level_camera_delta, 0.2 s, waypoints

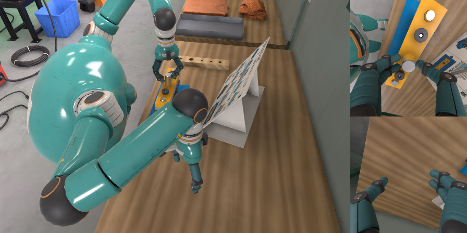R 27 570 358, 0 100 -1, -33 1 94, 86, tips 0 -52 145, 12 51 147, -12 51 147. L -34 588 806, 1 100 1, 98 -2 21, 32, tips 0 25 145, 12 -24 146, -12 -24 146. Base. Camera 784, -1 71 70, 100 1 0

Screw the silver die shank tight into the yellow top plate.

R500500500500500500501t500500500i500500500m500500500 L500500500500494500500t500500500i500501500m500500500 B500500500
